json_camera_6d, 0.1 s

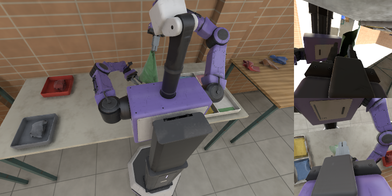R 40 -267 737, -17 96 21, -94 -9 -33, 2. L -60 -115 1032, 68 67 -29, 71 -52 48, 34. Base. Camera 1667, 3 -65 -76
{"right": {"position": [0.040, -0.267, 0.737], "rotation": [0.297, 0.249, -0.922, -0.940, -0.092, -0.327], "gripper": 0.002}, "left": {"position": [-0.060, -0.115, 1.032], "rotation": [-0.170, 0.529, 0.831, 0.712, -0.517, 0.475], "gripper": 0.034}, "base": [0.000, 0.000, 0.000]}

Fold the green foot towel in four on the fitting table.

{"right": {"position": [0.040, -0.267, 0.737], "rotation": [0.297, 0.250, -0.921, -0.940, -0.091, -0.328], "gripper": 0.000}, "left": {"position": [-0.038, -0.097, 1.024], "rotation": [-0.166, 0.523, 0.836, 0.718, -0.517, 0.466], "gripper": 0.034}, "base": [0.000, 0.000, 0.000]}
